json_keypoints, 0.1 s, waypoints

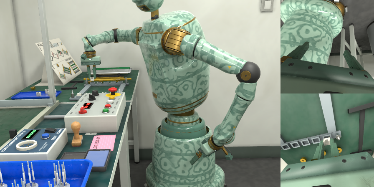R 438 -335 818, 0 0 -100, 93 -36 0, 19. L 28 258 485, 23 -59 -78, 93 37 -1, 110. Base. Camera 670 1448 1165, -27 -93 -25, -95 29 -4
{"right": {"points": [438.3, -335.2, 938.3, 419.8, -328.3, 818.3, 456.1, -342.3, 818.2]}, "left": {"points": [0.5, 328.9, 577.9, 88.2, 282.2, 484.3, -32.5, 234.1, 485.4]}, "base": [0.0, 0.0, 0.000]}

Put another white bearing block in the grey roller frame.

{"right": {"points": [438.8, -335.3, 926.4, 424.9, -329.7, 806.4, 452.8, -340.6, 806.4]}, "left": {"points": [1.0, 329.4, 577.8, 88.7, 282.7, 484.3, -32.1, 234.6, 485.3]}, "base": [0.0, -0.1, 0.000]}
